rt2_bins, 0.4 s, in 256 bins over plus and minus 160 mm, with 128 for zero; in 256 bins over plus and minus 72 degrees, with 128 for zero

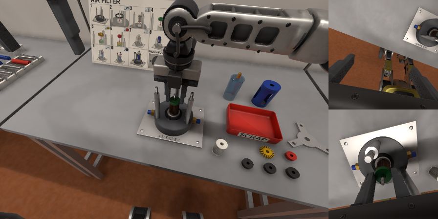R 416 -1 120, 0 0 -100, -14 -99 0, 32. L 331 229 314, 0 0 -100, 0 -100 0, 110. Base. Head 5 50. Camera 117 7 422, 64 6 -77, 9 -100 0

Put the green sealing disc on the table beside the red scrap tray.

0 128 128 132 128 128 128 197 128 128 128 128 128 128 0 128 128 128 128 128
